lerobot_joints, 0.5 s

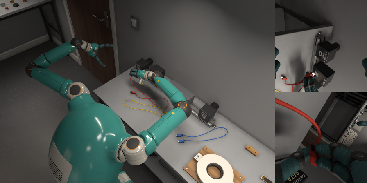R joints 117 32 -82 82 -44 28 99, 495 247 113, -8 89 -45, -57 32 75, 5, tips 0 -23 147, 12 -1 139, -12 -1 139. L joints 135 141 -94 125 -70 54 13, 437 440 192, 72 -25 -65, 69 13 71, 126, tips 0 75 145, 12 -74 147, -12 -74 147. Torso joints 382. Base. Camera -222 -583 1165, 45 49 -75, 73 -68 0
{"right_j1.pos": 117.1, "right_j2.pos": 31.6, "right_j3.pos": -82.3, "right_j4.pos": 81.8, "right_j5.pos": -43.7, "right_j6.pos": 27.6, "right_j7.pos": 99.4, "right_grip.pos": 4, "right_thumb_x.pos": 0.0, "right_thumb_y.pos": -23.0, "right_thumb_z.pos": 146.5, "right_index_x.pos": 11.5, "right_index_y.pos": -0.7, "right_index_z.pos": 139.0, "right_middle_x.pos": -11.5, "right_middle_y.pos": -0.8, "right_middle_z.pos": 138.6, "left_j1.pos": 135.2, "left_j2.pos": 140.5, "left_j3.pos": -94.5, "left_j4.pos": 124.9, "left_j5.pos": -70.4, "left_j6.pos": 53.8, "left_j7.pos": 12.9, "left_grip.pos": 100, "left_thumb_x.pos": 0.0, "left_thumb_y.pos": 75.1, "left_thumb_z.pos": 145.4, "left_index_x.pos": 11.5, "left_index_y.pos": -74.1, "left_index_z.pos": 146.5, "left_middle_x.pos": -11.5, "left_middle_y.pos": -74.1, "left_middle_z.pos": 146.5, "t1.pos": 382.3, "forward.pos": 0.0, "left.pos": 0.0, "turn_left.pos": 0.0}

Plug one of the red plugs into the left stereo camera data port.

{"right_j1.pos": 113.6, "right_j2.pos": 29.0, "right_j3.pos": -83.5, "right_j4.pos": 81.1, "right_j5.pos": -39.0, "right_j6.pos": 13.1, "right_j7.pos": 109.3, "right_grip.pos": 0, "right_thumb_x.pos": 0.0, "right_thumb_y.pos": -3.5, "right_thumb_z.pos": 139.2, "right_index_x.pos": 11.5, "right_index_y.pos": -13.7, "right_index_z.pos": 131.1, "right_middle_x.pos": -11.5, "right_middle_y.pos": -12.9, "right_middle_z.pos": 131.2, "left_j1.pos": 135.2, "left_j2.pos": 140.5, "left_j3.pos": -94.5, "left_j4.pos": 124.9, "left_j5.pos": -70.4, "left_j6.pos": 53.8, "left_j7.pos": 12.8, "left_grip.pos": 100, "left_thumb_x.pos": 0.0, "left_thumb_y.pos": 75.2, "left_thumb_z.pos": 145.4, "left_index_x.pos": 11.5, "left_index_y.pos": -74.1, "left_index_z.pos": 146.5, "left_middle_x.pos": -11.5, "left_middle_y.pos": -74.1, "left_middle_z.pos": 146.5, "t1.pos": 382.3, "forward.pos": 0.0, "left.pos": 0.0, "turn_left.pos": 0.0}
